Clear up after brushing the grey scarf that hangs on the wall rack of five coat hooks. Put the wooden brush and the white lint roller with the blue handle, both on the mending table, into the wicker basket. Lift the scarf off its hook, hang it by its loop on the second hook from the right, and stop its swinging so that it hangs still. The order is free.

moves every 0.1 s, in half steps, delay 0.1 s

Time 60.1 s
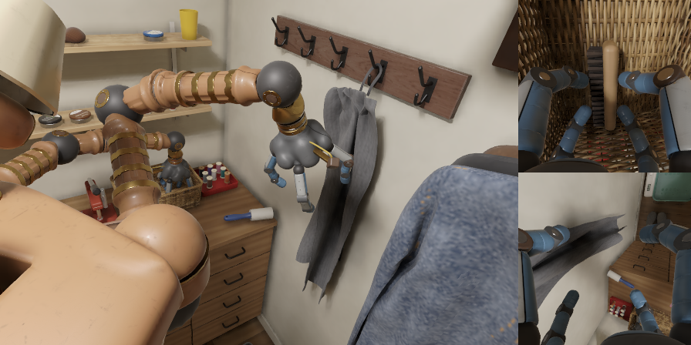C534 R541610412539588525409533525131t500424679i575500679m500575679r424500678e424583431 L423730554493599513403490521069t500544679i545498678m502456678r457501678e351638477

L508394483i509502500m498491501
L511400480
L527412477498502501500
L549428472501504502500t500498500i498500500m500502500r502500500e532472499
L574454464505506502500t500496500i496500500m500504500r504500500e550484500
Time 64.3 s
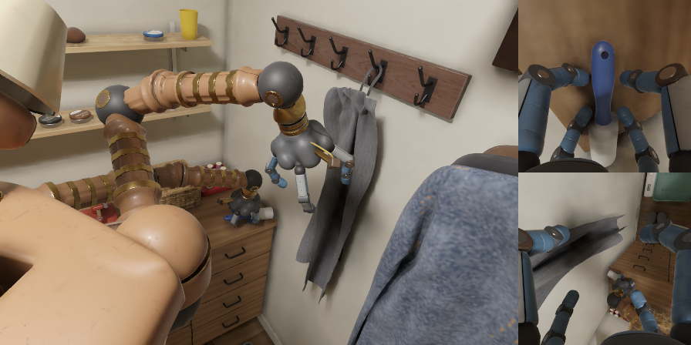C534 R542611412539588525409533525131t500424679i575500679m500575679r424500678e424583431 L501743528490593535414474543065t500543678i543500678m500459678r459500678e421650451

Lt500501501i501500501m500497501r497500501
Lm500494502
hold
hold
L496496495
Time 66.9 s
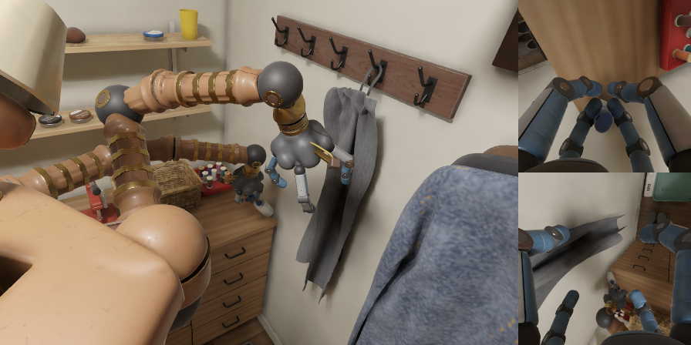C534 R542611412539588525409533525131t500424679i575500679m500575679r424500678e424583431 L502708523490593536414474543018t500518679i519500679m500481679r481500679e412628460

L499450487t500493497i490500495m500511495r511500495
L499474492t500482489i475500484m500526483r526500484
Lt500476483i466500474m500535473r534500474
Lt500503503i504500504m500496503r496500503
Lt500501500i499500500m500502499r502500499
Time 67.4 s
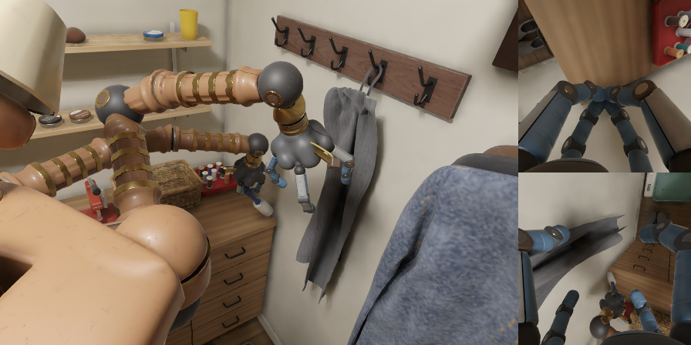C534 R542611412539588525409533525131t500424679i575500679m500575679r424500678e424583431 L502701522490593536414474543001t500511676i511501675m500490675r490500675e411624460

Lt500491495i486499492m500515491r514500491
Lt500502501i502499502m500497502r497500502
hold
hold
hold
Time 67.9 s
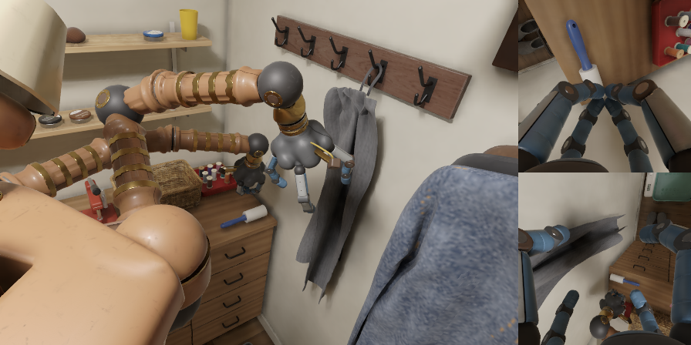C534 R542610412539588525409533525131t500424679i575500679m500575679r424500678e424583431 L502701522490593536414474543009t500515678i514500679m500486679r486500678e411624460

Li501500500
hold
L497504499499498498500t500505500i505500500m500495500r495500500
L496518502495496493500t500510500i511500500m500489500r489500500
L493532505489492485500t500515500i515500500m500484500r485500500
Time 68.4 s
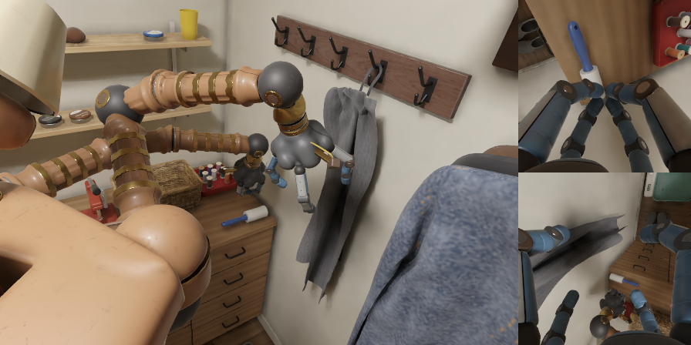C534 R542610412539588525409533525131t500424679i575500679m500575679r424500678e424583431 L503703522491594534412477542018t500520678i518500678m500482678r482500678e411625461

L493546509484486479500t500517500i518500500m500482500r482500500
L494556511481484476500t500517501i519500501m500481501r481500501
L494560511480484474500t500517501i519500501m500481501r481500501
L493562509482484473500t500517500i519500500m500481500r481500500
L491560510483484477500t500518500i519500500m500481500r481500500
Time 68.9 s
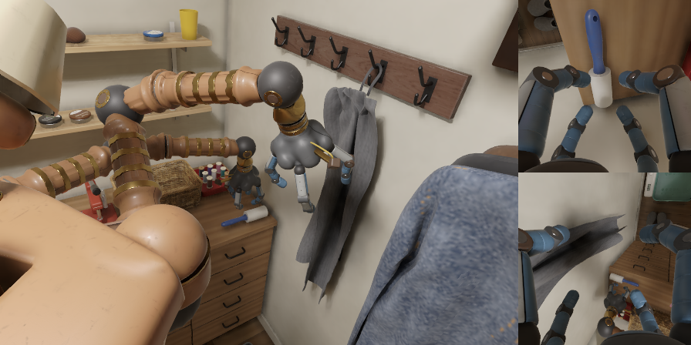C534 R542611412539588525409533525131t500424679i575500679m500575679r424500678e424583431 L502719525509598517405503530073t500546679i545500679m500454679r455500679e403637465

L496558511487488480500t500514500i515500500m500485500r485500500
L501558508492494486500
L506560504
L512560502
L510556502502498499500
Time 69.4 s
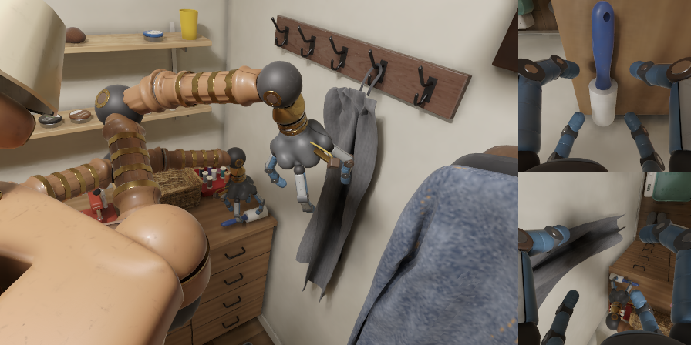C534 R541610412539588525409533525131t500424679i575500679m500575679r424500678e424583431 L504737527518598510404515524101t500560679i560500679m500440679r440500679e406648461

L507548501
L504534500502500499500
L501514497
Lt500501500
hold
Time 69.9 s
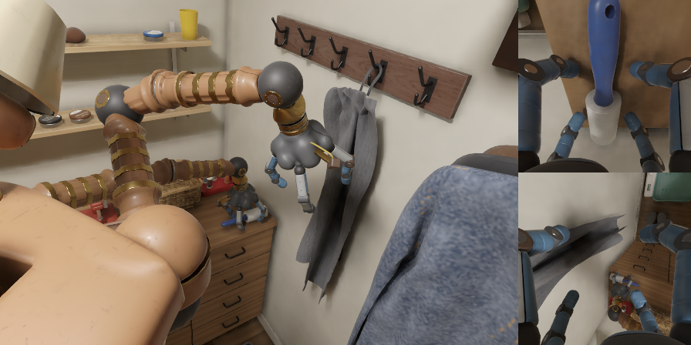C534 R541610412539588525409533525131t500424679i575500679m500575679r424500678e424583431 L506744528517598511404514523101t500560679i560500679m500440679r440500679e414652456

L497502497i501500500
hold
Lt500502500
L496504495t500496500i496500500m500505500r504500500
Lt500490500i490500500m500510500r510500500
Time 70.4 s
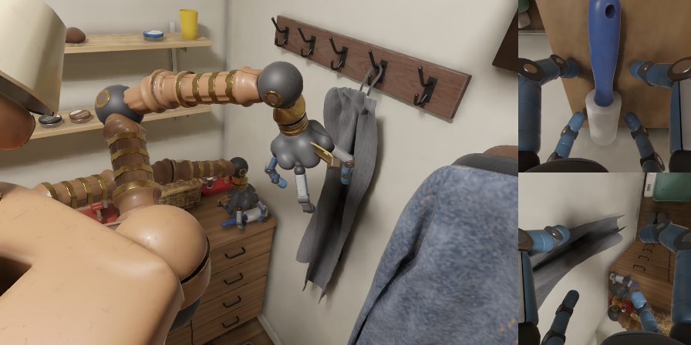C534 R542610412539588525409533525131t500424679i575500679m500575679r424500678e424583431 L506744528517598511404514523097t500559679i559499679m500442679r442500679e414652456

L495506493t500488500i488500500m500512500r512500500
L496508495t500488500i488501500m500513500r512500500
Lt500489500i489501500m500513500r512500500
Lt500489500i489500500m500498499r508500500
Lt500489500i489500500m499496499r499499499
